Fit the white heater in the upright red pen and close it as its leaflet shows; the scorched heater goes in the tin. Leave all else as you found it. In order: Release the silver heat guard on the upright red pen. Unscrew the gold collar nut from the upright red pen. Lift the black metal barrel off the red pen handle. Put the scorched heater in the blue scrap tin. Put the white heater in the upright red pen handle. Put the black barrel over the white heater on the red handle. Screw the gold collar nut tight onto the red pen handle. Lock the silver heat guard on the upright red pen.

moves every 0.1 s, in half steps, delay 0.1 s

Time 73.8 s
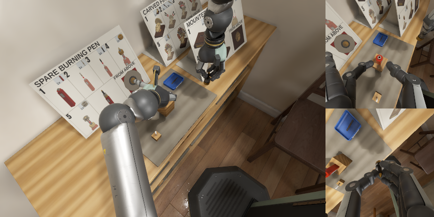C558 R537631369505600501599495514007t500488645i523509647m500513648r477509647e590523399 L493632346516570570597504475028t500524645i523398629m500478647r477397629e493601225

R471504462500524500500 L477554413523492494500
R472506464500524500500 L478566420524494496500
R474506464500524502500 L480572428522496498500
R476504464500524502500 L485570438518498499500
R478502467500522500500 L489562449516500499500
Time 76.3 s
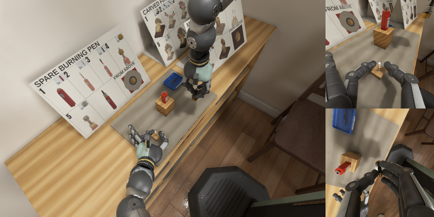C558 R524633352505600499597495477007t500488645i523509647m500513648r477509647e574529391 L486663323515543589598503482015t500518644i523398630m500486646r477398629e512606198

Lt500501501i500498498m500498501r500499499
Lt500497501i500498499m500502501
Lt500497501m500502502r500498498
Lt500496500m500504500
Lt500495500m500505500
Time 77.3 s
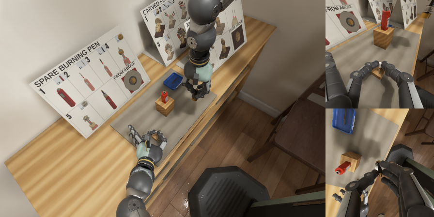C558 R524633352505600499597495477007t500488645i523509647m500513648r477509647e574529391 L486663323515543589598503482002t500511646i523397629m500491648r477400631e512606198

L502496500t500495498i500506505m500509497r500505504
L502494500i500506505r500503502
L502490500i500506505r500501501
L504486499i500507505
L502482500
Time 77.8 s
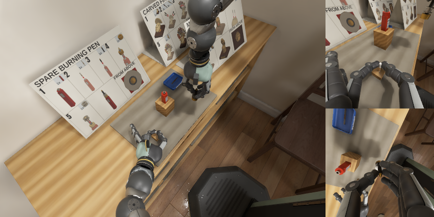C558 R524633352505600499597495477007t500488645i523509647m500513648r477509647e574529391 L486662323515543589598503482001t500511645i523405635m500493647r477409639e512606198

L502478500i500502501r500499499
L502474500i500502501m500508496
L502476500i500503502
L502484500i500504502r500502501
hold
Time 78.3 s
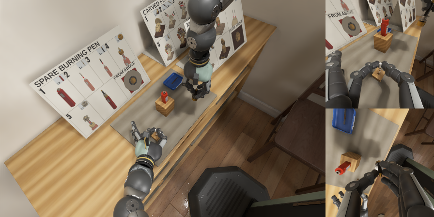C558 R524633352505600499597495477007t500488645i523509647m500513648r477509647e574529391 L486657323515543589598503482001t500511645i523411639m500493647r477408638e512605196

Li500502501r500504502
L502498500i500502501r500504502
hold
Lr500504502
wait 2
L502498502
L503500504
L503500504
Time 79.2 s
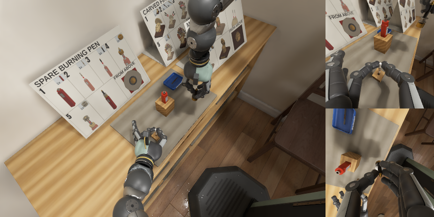C558 R524633352505600499597495477007t500488645i523509647m500513648r477509647e574529391 L486656323515543589598503482001t500511645i523415642m500493647r477416642e512605196

hold
hold
L507468517
L510436535
L514418546
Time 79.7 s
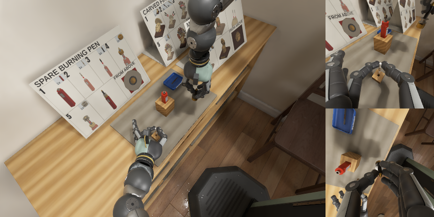C558 R524633352505600499597495477007t500488645i523509647m500513648r477509647e574529391 L486654325515543589598503482001t500511645i523415642m500493647r477416642e512605196

L517412552
L518410560
L521420565e472502551
L522442569
L523464573
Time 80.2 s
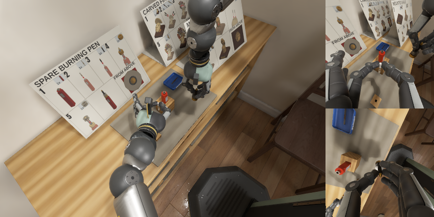C558 R524633352505600499597495477007t500488645i523509647m500513648r477509647e574529391 L490632340515543589598503482001t500511645i523415642m500493647r477416642e507606205

L521484565
L517494554
L512506536
L508514521
L505512507
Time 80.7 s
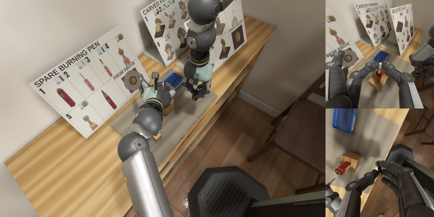C558 R524634352505600499597495477007t500488645i523509647m500513648r477509647e574529391 L495628356515543589598503482001t500511645i523415642m500493647r477416642e506608220

hold
L502498498
hold
L502498500
hold
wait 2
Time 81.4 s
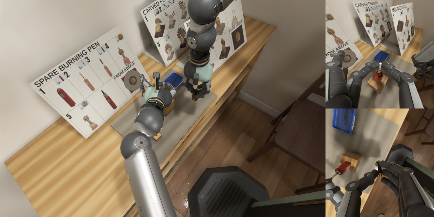C558 R524633352505600499597495477007t500488645i523509647m500513648r477509647e574529391 L495629357515543589598503482001t500511645i523415642m500493647r477416642e506609221

L502500498
L500504498
L500506498
L502504500
L502504500
L502504500
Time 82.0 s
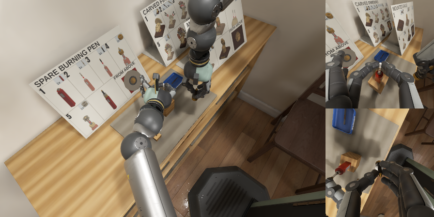C558 R524633352505600499597495477007t500488645i523509647m500513648r477509647e574529391 L495631357515543589598503482001t500511645i523415642m500493647r477416642e506609221

L502504498
L502504498
hold
hold
hold
hold
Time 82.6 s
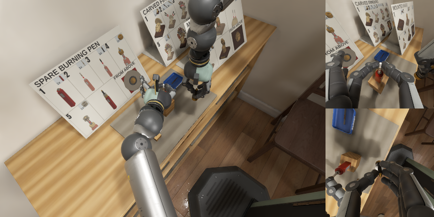C558 R524633352504600499597495477007t500488645i523509647m500513648r477509647e574529391 L495632357515543589598503482001t500511645i523415642m500493646r477416642e507609221

hold
L504498499
L504494499
L502492500
hold
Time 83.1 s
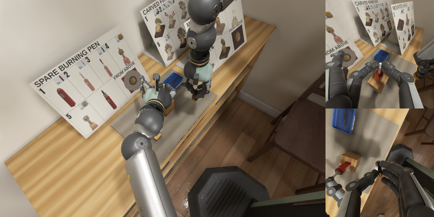C558 R524634352505600499597495477007t500488645i523509647m500513648r477509647e574529391 L495631357515543589598503482001t500511645i523415642m500493646r477416642e507609221

hold
L502496498
hold
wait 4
L502500498
hold
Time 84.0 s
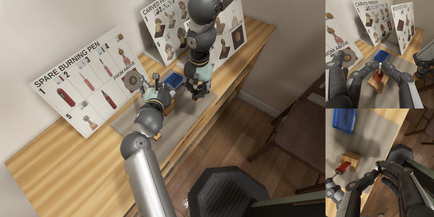C558 R524633352505600499597495477007t500488645i523509647m500513648r477509647e574529391 L495630357515543589598503482001t500511645i523415642m500493646r477416642e506609221

L502500498
L502502500
L502504500
L504504499
hold
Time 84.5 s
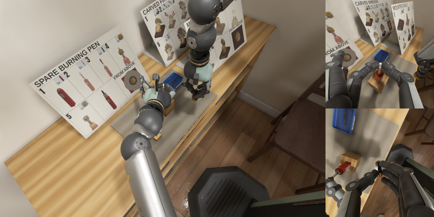C558 R524633352505600499597495477007t500488645i523509647m500513648r477509647e574529391 L494631357515543589598503482001t500511645i523415642m500493646r477416642e507609221

hold
hold
hold
hold
L502496498
L502494498
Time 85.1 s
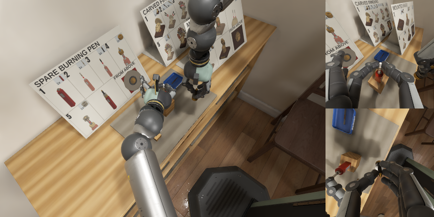C558 R524633352505600499597495477007t500488645i523509647m500513648r477509647e574529391 L495631357515543589598503482001t500511645i523415642m500493646r477416642e507609221

L502492500
L502492500
hold
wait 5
L502500500
hold
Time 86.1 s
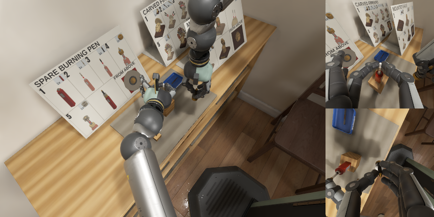C558 R524633352505600499597495477007t500488645i523509647m500513648r477509647e574529391 L495630357515543589598503482001t500511645i523415642m500493646r477416642e506609221

L502502500
L502502500
L502504500
L502504500
hold
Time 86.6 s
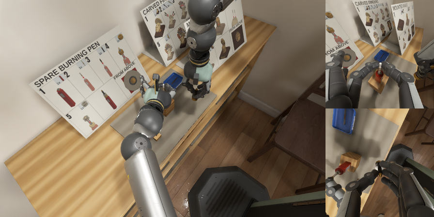C558 R524633352505600499597495477007t500488645i523509647m500513648r477509647e574529391 L495631357515543589598503482001t500511645i523415642m500493646r477416642e507609221

L504502497
hold
hold
hold
hold
L502498500
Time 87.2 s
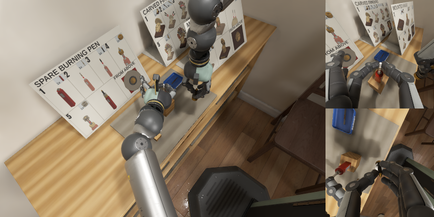C558 R524633352505600499597495477007t500488645i523509647m500513648r477509647e574529391 L495632357515543589598503482001t500511645i523415642m500493646r477416642e507609221

L502494500
L502494500
L500494498
L502494498
hold
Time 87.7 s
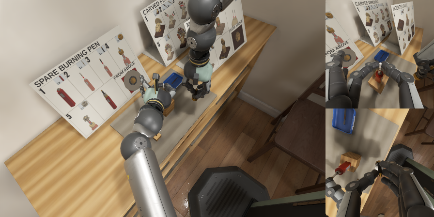C558 R524633352505600499597495477007t500488645i523509647m500513648r477509647e574529391 L494631357515543589598503482001t500511645i523415642m500493646r477416642e506609221

hold
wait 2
L502500500
L504500499
L504500499
Lt500494498m500507498
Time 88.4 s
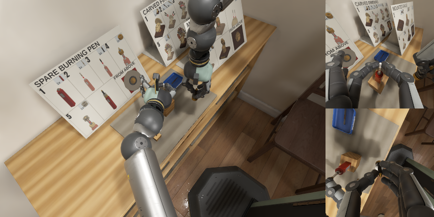C558 R524633352505600499597495477007t500488645i523509647m500513648r477509647e574529391 L495631357515543589598503482001t500511645i523415642m500493646r477416642e507609221

L502500498
hold
hold
Lm500509496
hold
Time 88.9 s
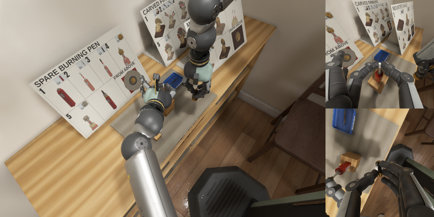C558 R524633352505600499597495477007t500488645i523509647m500513648r477509647e574529391 L495631357515543589598503482001t500510645i523415642m500492647r477416642e507609221

hold
hold
L500500498
hold
L500498500
hold
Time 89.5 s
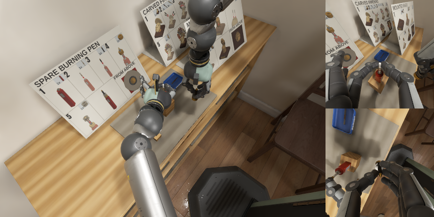C558 R524633352505600499597495477007t500488645i523509647m500513648r477509647e574529391 L495631357515543589598503482000t500511645i523415642m500493647r477416642e507609221

hold
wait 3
L502500500
hold
L502500498
L502500498
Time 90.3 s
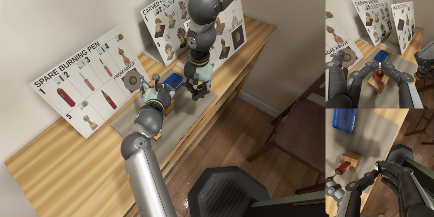C558 R524633352505600499597495477007t500488645i523509647m500513648r477509647e574529391 L494631357515543589598503482000t500511645i523415642m500493647r477416642e507609221

L502502498
hold
L502500500
L502500500
hold
hold
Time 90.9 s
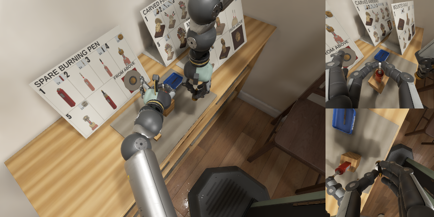C558 R524633352505600499597495477007t500488645i523509647m500513648r477509647e574529391 L494632357515543589598503482000t500511645i523415642m500493647r477416642e507609221

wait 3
L504502499
L504506501
L504508501
L504508499
L504508499
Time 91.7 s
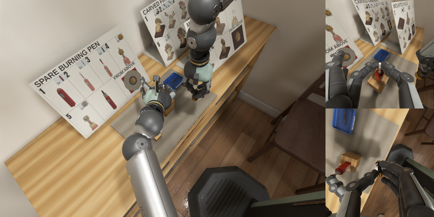C558 R524633352505600499597495477007t500488645i523509647m500513648r477509647e574529391 L495634357515543589598503482000t500511645i523415642m500493647r477416642e507610222

L502508500
hold
L502502498
L502502498
hold
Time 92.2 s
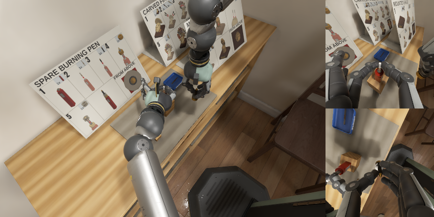C558 R524633352505600499597495477007t500488645i523509647m500513648r477509647e574529391 L495635357515543589598503482000t500511645i523415642m500493647r477416642e508610222

hold
Lt500498499m500505498
Lt500499500m500501500
Lt500501500m500499500
Lt500501500
Lt500501500m500499500
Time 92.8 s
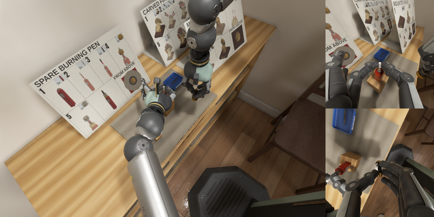C558 R524633352505600499597495477007t500488645i523509647m500513648r477509647e574529391 L495636357515543589598503482002t500511645i523415642m500491648r477416642e508610222

Lt500502500m500499500
Lt500505500i500499499m500495500r500499499
Lt500509500i500491494m500491499r500491494
Lt500511500i500488492m500489499r500486491
Lt500510500i500489493m500490499r500486491
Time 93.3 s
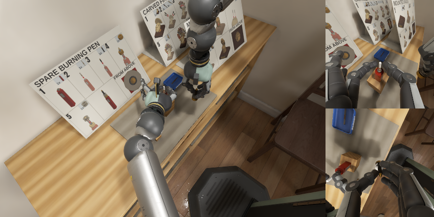C558 R524633352505600499597495477007t500488645i523509647m500513648r477509647e574529391 L495636357515543589598503482013t500517645i523411639m500486647r477412639e508610222

Lt500506500i500492494r500490493
Li500493495r500494495
Li500494495
Li500496497
hold
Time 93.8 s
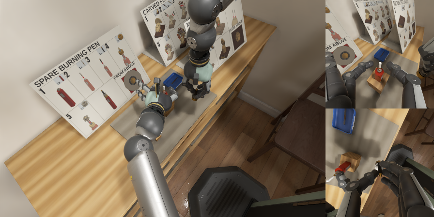C558 R524633352505600499597495477007t500488645i523509647m500513648r477509647e574529391 L495636357515543589598503482029t500524645i523398630m500478646r477399630e508610222

Li500498498r500499499
R498494500500494500500 Li500499499
R494486501500482498500
R490480500500472500500 L498494488502502500500t500503500i500498498m500496500
R488476500500466500500 L493490469508504497500t500504500i500498498
R486472500500466500500 L491494461513508494500t500503500
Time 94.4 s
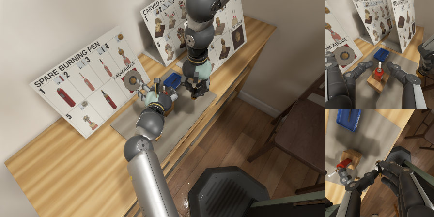C558 R522631352505600499599495489007t500488645i523509647m500513648r477509647e573527390 L495635357515543589598503481030t500525645i523399631m500477646r477398629e508610221

R486472500500466500500e488472488 L492504467521514492500t500505500m500495500
R486474502500464500500 L490510477525516492500t500505500m500495500
R487476504500464500500 L491514483525516490500
R484476503500464498500 L494514487523514490500
R484476503500464500500 L494512489521512492500
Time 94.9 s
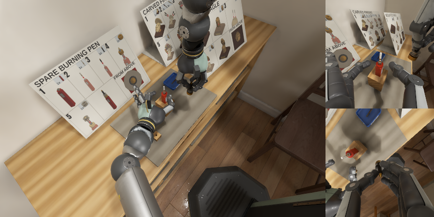C558 R518625353505600501597495522007t500488645i523509647m500513648r477509647e571520388 L492636349529524593595500470043t500531645i523399631m500470646r477397629e506608216

R484478503500464500500 L496508489517510493500
R482478503500464500500 L496506490513508496500
R480480501500464500500 L499504494510506496500
R480484501500464500500
R478488504500464500500
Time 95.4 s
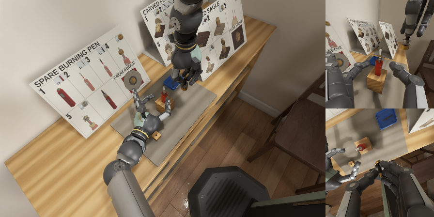C558 R513619354504600503584495554007t500488645i523509647m500513648r477509647e568515384 L490639346538509592593500462045t500532645i523399631m500469646r477397629e503607220

R476490504500466500500 L504498499
R474492504500466500500
R472492505500464500500
R472494505500464500500
R470496505500464500500e480490475
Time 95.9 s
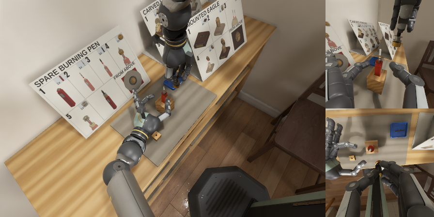C558 R505617355503600504561495579007t500488645i523509647m500513648r477509647e563512380 L490639346538508592592499462045t500532645i523399631m500469646r477397629e503607220

R472496505500466500500e480490475
R476496504500470500500
R478500504498474500500
R481504505500478500500
R484508503500484502500
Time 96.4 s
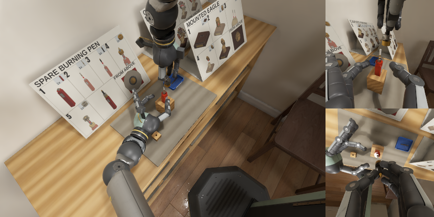C558 R497617356502600505534495594007t500488645i523509647m500513648r477509647e559510374 L490639346538508592592499462045t500532645i523399631m500469646r477397629e503607220

R488514502500492502500
R494516501
hold
hold
hold
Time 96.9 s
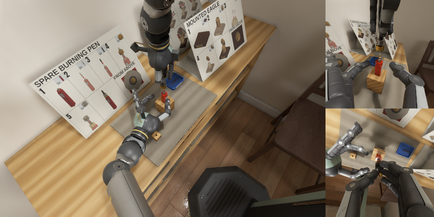C558 R493620357501600505527495596007t500488645i523509647m500513648r477509647e556512372 L490639346538508592592499462045t500532645i523399631m500469646r477397629e503607220

hold
hold
hold
R504500499
R506500497
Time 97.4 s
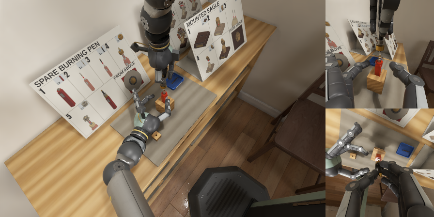C558 R494620357501600505527495596007t500488645i523509647m500513648r477509647e556512372 L490639346538508592592499462045t500532645i523399631m500469646r477397629e503607220

R506502497
R504502499
R504502501
R502502500
R502502500
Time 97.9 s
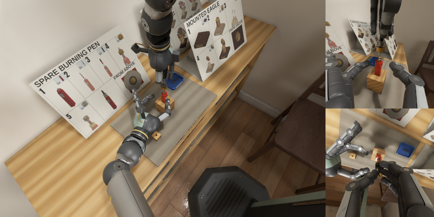C558 R494621356501600505527495596007t500488645i523509647m500513648r477509647e556513372 L490639346538508592592499462045t500532645i523399631m500469646r477397629e503607220

hold
R504500499
R504502499
hold
R504502501
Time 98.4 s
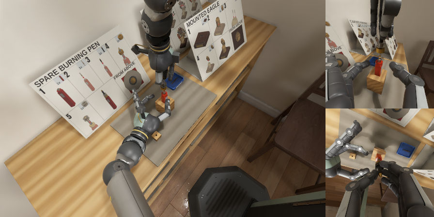C558 R494622356501600505527495596007t500488645i523509647m500513648r477509647e556513372 L490639346538508592592499462045t500532645i523399631m500469646r477397629e503607220

hold
R504504499
hold
R502502500
hold
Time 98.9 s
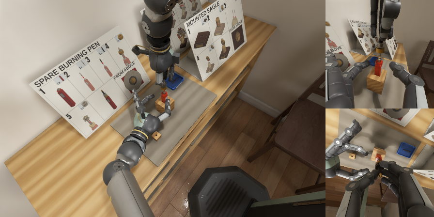C558 R494623356501600505527495596007t500488645i523509647m500512648r477509647e556514372 L490639346538508592592499462045t500532645i523399631m500469646r477397629e503607220

hold
hold
R504496501
R504492499
R502490500
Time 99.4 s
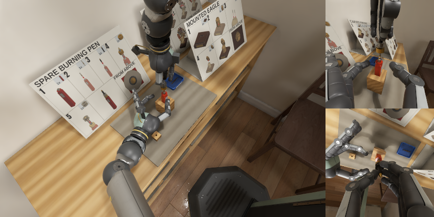C558 R494622356501600505527495596007t500488645i523509647m500512648r477509647e556514372 L490639346538508592592499462045t500532645i523399631m500469646r477397629e503607220

R502490498
hold
hold
hold
hold
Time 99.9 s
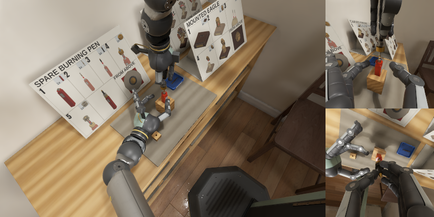C558 R494621356501600505527495596007t500488645i523509647m500513648r477509647e556513372 L490639346538508592592499462045t500532645i523399631m500469646r477397629e503607220

hold
hold
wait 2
R504498501
hold
hold
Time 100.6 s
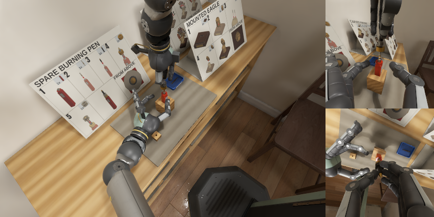C558 R494621356501600505527495596007t500488645i523509647m500513648r477509647e556513372 L490639346538508592592499462045t500532645i523399631m500469646r477397629e503607220

R504498499
hold
hold
R504500499
hold
R504502499
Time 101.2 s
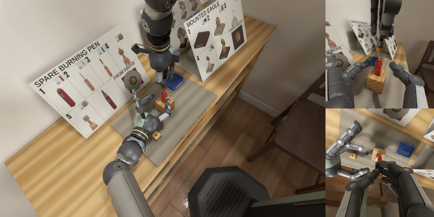C558 R494621356501600505527495596007t500488645i523509647m500513648r477509647e556513372 L490639346538508592592499462045t500532645i523399631m500469646r477397629e503607220

R502502500
R502502500
hold
R504502499
hold
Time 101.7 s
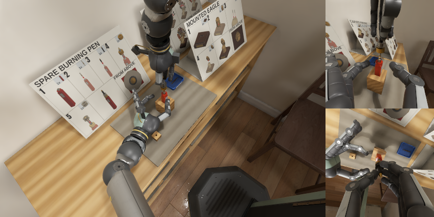C558 R494622356501600505527495596007t500488645i523509647m500513648r477509647e556513372 L490639346538508592592499462045t500532645i523399631m500469646r477397629e503607220

R504502499
hold
R504504501
hold
hold
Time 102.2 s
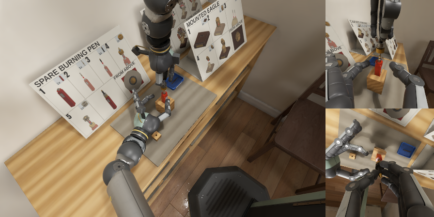C558 R494623356501600505527495596007t500488645i523509647m500512648r477509647e556514372 L490639346538508592592499462045t500532645i523399631m500469646r477397629e503607220

R502500500
hold
hold
hold
R504496499
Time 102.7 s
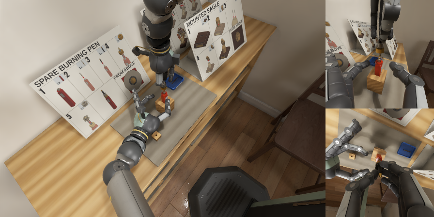C558 R494623356501600505527495596006t500488645i523509647m500512647r477509647e556514372 L490639346538508592592499462045t500532645i523399631m500469646r477397629e503607220

R504494499
R504494501
hold
Rt500499500
Rt500499500
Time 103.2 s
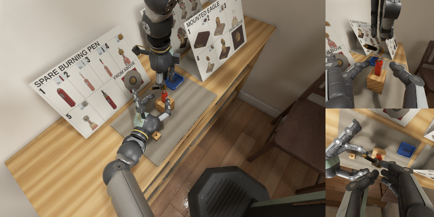C558 R494623356501600505527495596003t500489645i523509647m500510647r477509647e556514372 L490639346538508592592499462045t500532645i523399631m500469646r477397629e503607220

hold
hold
hold
hold
L489502496491504508500t500496500i500498498m500503500
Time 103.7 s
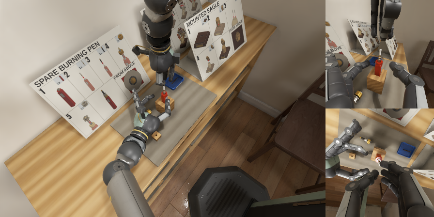C558 R494623356501600505527495596004t500488645i523509647m500510647r477509647e556514372 L490639346538508592592499462045t500532645i523399631m500469646r477397629e503607220

L476506492484508515500t500495500m500505500
L468506491479510518500t500495500
L464508492475510518500t500494500m500505500
L464510492473512521500t500495500m500505500
L466512492473512521500t500498500i500498498m500502500
